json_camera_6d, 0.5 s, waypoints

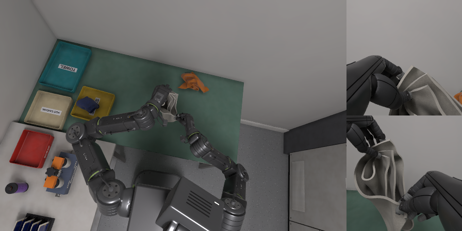R 14 10 961, -73 -19 66, 35 -93 12, 0, tips 12 36 105, 14 47 107, 2 40 106, -11 39 102, -24 40 92. L -26 -105 912, 20 -24 95, -41 86 30, 3, tips 11 -34 103, 21 -49 106, 4 -49 106, -11 -43 103, -23 -43 92. Base. Camera 1213, 11 -30 -95
{"right": {"position": [0.014, 0.010, 0.961], "rotation": [-0.588, -0.313, -0.746, 0.348, -0.930, 0.116], "gripper": 0.000, "thumb": [0.012, 0.036, 0.105], "index": [0.014, 0.047, 0.107], "middle": [0.002, 0.040, 0.106], "ring": [-0.011, 0.039, 0.102], "little": [-0.024, 0.040, 0.092]}, "left": {"position": [-0.026, -0.105, 0.912], "rotation": [0.889, 0.452, -0.074, -0.412, 0.859, 0.304], "gripper": 0.003, "thumb": [0.011, -0.034, 0.103], "index": [0.021, -0.049, 0.106], "middle": [0.004, -0.049, 0.106], "ring": [-0.011, -0.043, 0.103], "little": [-0.023, -0.043, 0.092]}, "base": [0.000, 0.000, 0.000]}

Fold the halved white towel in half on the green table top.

{"right": {"position": [0.070, -0.025, 0.949], "rotation": [-0.721, 0.007, -0.693, 0.047, -0.997, -0.060], "gripper": 0.000, "thumb": [0.015, 0.063, 0.094], "index": [0.016, 0.031, 0.100], "middle": [0.004, 0.032, 0.102], "ring": [-0.011, 0.039, 0.102], "little": [-0.024, 0.041, 0.092]}, "left": {"position": [-0.026, -0.105, 0.912], "rotation": [0.889, 0.452, -0.073, -0.412, 0.859, 0.304], "gripper": 0.000, "thumb": [0.016, -0.057, 0.092], "index": [0.017, -0.033, 0.099], "middle": [0.004, -0.040, 0.101], "ring": [-0.011, -0.042, 0.102], "little": [-0.023, -0.043, 0.092]}, "base": [0.000, 0.000, 0.000]}
